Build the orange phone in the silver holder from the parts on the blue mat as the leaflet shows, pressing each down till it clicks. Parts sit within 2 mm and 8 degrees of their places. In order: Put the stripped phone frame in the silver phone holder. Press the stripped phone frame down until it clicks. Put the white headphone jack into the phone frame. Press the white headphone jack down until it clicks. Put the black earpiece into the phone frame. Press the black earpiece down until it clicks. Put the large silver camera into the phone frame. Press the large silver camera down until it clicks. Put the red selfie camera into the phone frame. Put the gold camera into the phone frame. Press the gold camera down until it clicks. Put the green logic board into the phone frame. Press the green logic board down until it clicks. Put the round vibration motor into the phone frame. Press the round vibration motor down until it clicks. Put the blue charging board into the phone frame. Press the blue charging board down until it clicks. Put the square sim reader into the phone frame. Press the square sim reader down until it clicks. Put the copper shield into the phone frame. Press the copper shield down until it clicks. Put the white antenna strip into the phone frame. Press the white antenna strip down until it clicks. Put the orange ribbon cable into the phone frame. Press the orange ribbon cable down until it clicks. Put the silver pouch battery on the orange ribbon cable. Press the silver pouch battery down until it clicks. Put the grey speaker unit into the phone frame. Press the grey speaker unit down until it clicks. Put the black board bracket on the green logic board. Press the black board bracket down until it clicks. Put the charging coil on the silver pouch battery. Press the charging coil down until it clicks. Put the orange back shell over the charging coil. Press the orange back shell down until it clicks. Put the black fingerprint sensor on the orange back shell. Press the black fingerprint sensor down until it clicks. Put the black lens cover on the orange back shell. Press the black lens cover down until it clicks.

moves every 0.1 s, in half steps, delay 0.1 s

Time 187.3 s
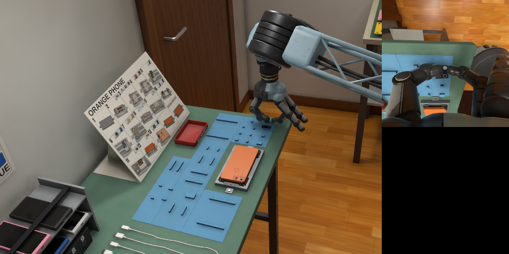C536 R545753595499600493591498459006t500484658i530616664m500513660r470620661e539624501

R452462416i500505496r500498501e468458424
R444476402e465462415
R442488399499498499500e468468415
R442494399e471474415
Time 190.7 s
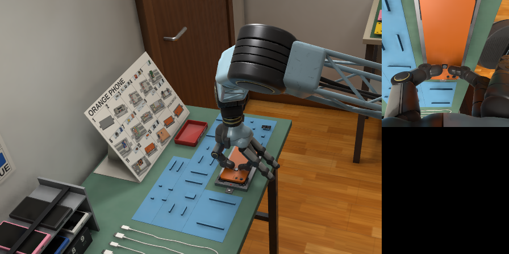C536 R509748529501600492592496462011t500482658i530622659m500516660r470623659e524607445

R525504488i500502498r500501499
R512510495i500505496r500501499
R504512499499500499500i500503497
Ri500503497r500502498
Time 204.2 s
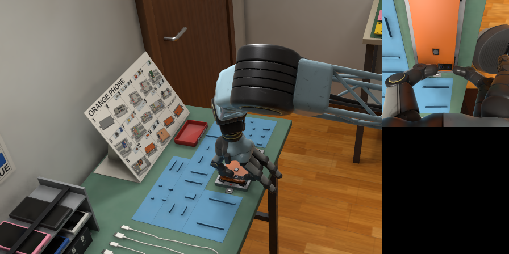C536 R510749518506600506592497460031t500472658i530621660m500526660r470620661e523607427

R500490500496500498500
R514490495494500497500
R537496484493500495500
R540504482494500497500
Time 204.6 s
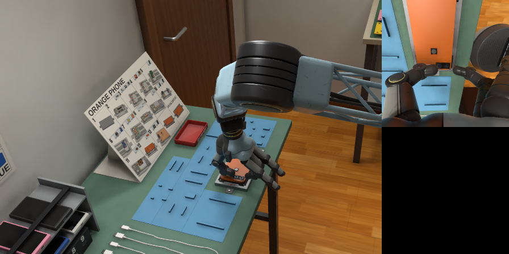C536 R512748518507600503591495460032t500471658i530624657m500526660r470625657e523606427

R522510491
R504510499
R500506500
hold
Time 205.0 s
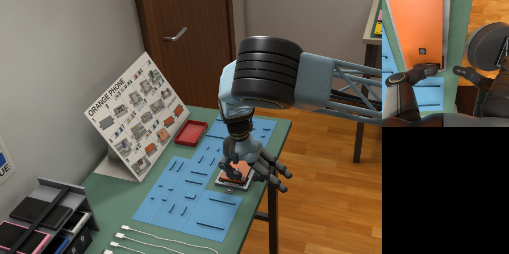C536 R516749516508600501591493460031t500472657i530624657m500527660r470625657e524604428

hold
R503490500t500496501m500503500
R504474502499500501500t500491501m500507500e506486495
R504456499t500489504m500510503
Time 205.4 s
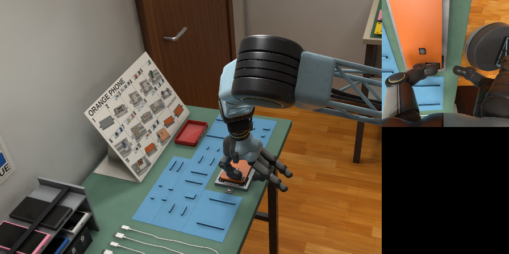C536 R517747516508600501591493460034t500470658i530624657m500528661r470625657e524604428

R507442496498500504500t500488509m500511508
R516430494t500490512m500512513
R526422493498500504500t500488515m500508513
R529422490500500506500t500488511m500508509e539434480
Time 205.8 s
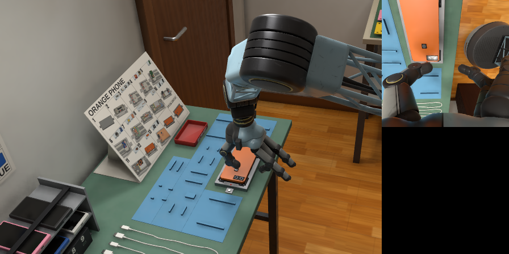C536 R519734515504600500592496460062t500457667i530624657m500542671r470625657e528594426

R532428487t500488506m500511505
R529440487500500503500t500489501m500512502
R523452490t500489500m500513501
R517466495499500501500t500489499m500512500
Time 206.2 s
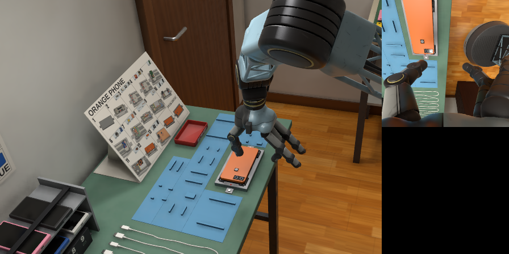C536 R525719512500600500592500460089t500442676i530624657m500554678r470625657e537580422

R509478498t500492499m500509500
R504490499m500506500
hold
hold
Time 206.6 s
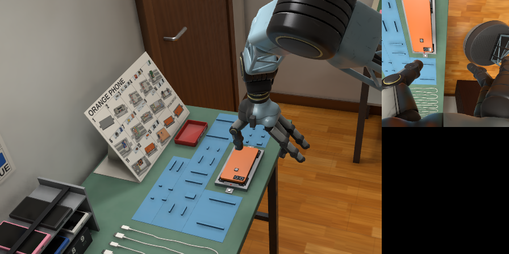C536 R527715511500600500592500460108t500434676i530624657m500565678r470625657e541576421

Rt500499500
hold
hold
hold
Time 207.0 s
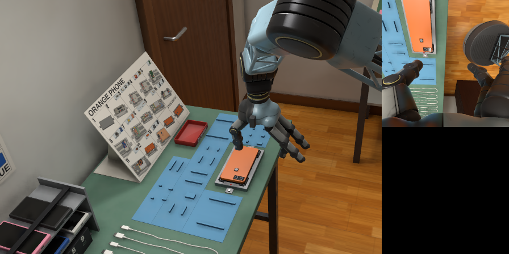C536 R527715511500600500592500460109t500433676i530624657m500565678r470625657e540576421

hold
hold
hold
hold
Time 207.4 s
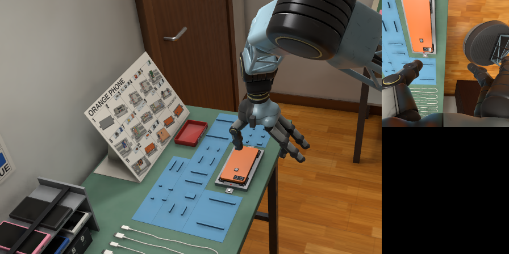C536 R527715511500600500592500460109t500433676i530624657m500565678r470625657e540576421

done
